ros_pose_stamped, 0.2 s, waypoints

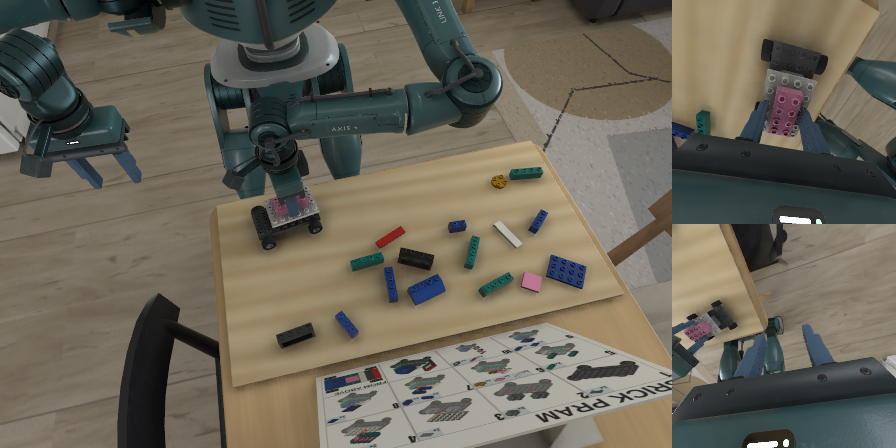R 340 -271 242, 0 0 -100, -2 -100 0, 50. L 334 -17 86, 0 0 -100, -98 -18 0, 43. Base. Camera 793 21 752, -50 5 -86, 18 98 -4
right_pose: {position: {x: 0.3404, y: -0.2710, z: 0.2416}, orientation: {x: 1.000, y: -0.011, z: 0.001, w: 0.001}}
right_gripper: {position: 0.0504}
left_pose: {position: {x: 0.3341, y: -0.0172, z: 0.0862}, orientation: {x: 0.769, y: -0.639, z: -0.001, w: 0.001}}
left_gripper: {position: 0.0431}
base: {forward: 0.0000, left: 0.0000, turn_left: 0.000}

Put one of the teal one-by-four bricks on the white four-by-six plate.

right_pose: {position: {x: 0.3404, y: -0.2710, z: 0.2415}, orientation: {x: 1.000, y: -0.011, z: 0.001, w: 0.001}}
left_pose: {position: {x: 0.3344, y: -0.0168, z: 0.0872}, orientation: {x: 0.769, y: -0.639, z: -0.001, w: 0.001}}
left_gripper: {position: 0.0452}
base: {forward: 0.0002, left: -0.0001, turn_left: 0.000}
